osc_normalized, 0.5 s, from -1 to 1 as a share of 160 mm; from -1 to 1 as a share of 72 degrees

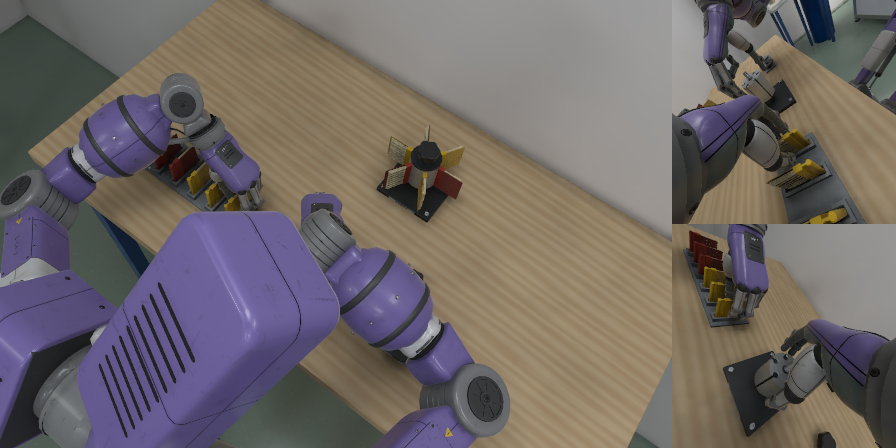R 480 80 942, 2 -1 -100, 80 60 1, 76, tips 15 2 124, 24 92 126, 6 93 126, -10 42 60. L 472 254 895, 0 0 -100, 0 100 0, 22, tips 15 -28 124, 24 -66 125, 6 -65 125, -10 -40 66. Base. Camera 115 -203 1852, 39 26 -88, 60 -80 3

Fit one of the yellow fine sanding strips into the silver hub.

[0.000, 0.000, 0.119, 0.000, 0.000, 0.000, -0.74, 0.000, 0.000, 0.000, 0.000, 0.000, 0.000, 0.000, 0.000, 0.000, 0.000, -0.007, 0.027, -0.006, 0.001, -0.006, 0.001, 0.007, -0.007, 0.75, 0.000, -0.031, 0.000, 0.000, 0.030, 0.002, 0.000, 0.029, 0.003, 0.000, 0.000, 0.000, 0.000, 0.000, 0.000]
